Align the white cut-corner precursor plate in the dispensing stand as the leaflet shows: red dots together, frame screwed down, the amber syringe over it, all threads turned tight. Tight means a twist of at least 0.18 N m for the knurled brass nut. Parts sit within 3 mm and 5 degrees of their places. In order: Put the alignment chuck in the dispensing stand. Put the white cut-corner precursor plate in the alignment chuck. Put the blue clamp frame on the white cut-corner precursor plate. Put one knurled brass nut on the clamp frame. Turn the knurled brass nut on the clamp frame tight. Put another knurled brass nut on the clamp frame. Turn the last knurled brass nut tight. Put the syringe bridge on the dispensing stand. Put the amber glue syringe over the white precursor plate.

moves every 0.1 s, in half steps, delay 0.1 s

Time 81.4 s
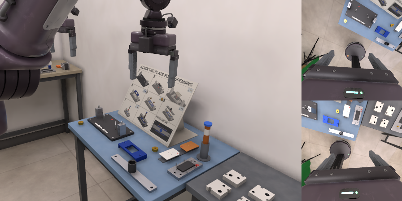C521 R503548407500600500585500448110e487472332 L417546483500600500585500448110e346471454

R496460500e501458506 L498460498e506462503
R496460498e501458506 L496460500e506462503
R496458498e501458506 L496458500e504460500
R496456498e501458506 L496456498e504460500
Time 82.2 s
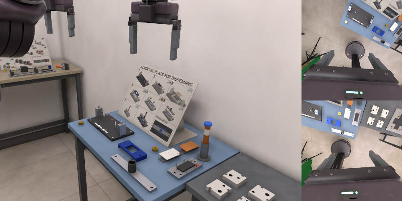C521 R503530407500600500585500448110e487454333 L417528483500600500586500448110e346453454

hold
hold
R498496498
hold
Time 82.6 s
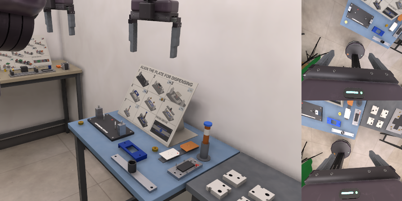C521 R503530407500600500586500448110e487451333 L417528483500600500585500448110e346451455

hold
B504501502
B513503505
B524506508
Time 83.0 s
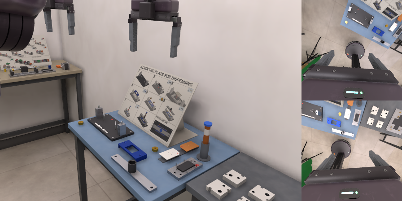C521 R503530408500600500586500448110e488451333 L417527483500600500586500449110e346451455

B533508511
B538509513
B541510514
B540510514
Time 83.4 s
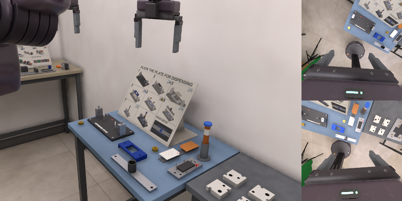C521 R506530428500600500587500451110e493451350 L417528501500600500587500452110e347451467

B536509513
B529507511
B520505508
B510502504
